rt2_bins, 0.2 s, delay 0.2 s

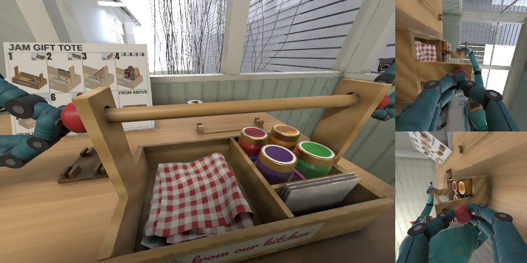R 369 -359 163, 1 89 -45, 0 -45 -89, 19, tips 0 -18 144, 12 18 146, -12 19 146. L 340 105 175, 0 -100 -1, 0 -1 100, 0, tips 0 0 142, 12 1 144, -12 1 144. Base. Head -10 30. Camera 197 -16 229, 85 -15 -50, -17 -99 0

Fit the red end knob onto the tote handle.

0 122 131 132 153 128 127 246 128 128 128 128 128 128 128 128 128 128 128 128 128 128 128 255 128 128 128 128 128 128 128 128 128 128 128 128 128 128
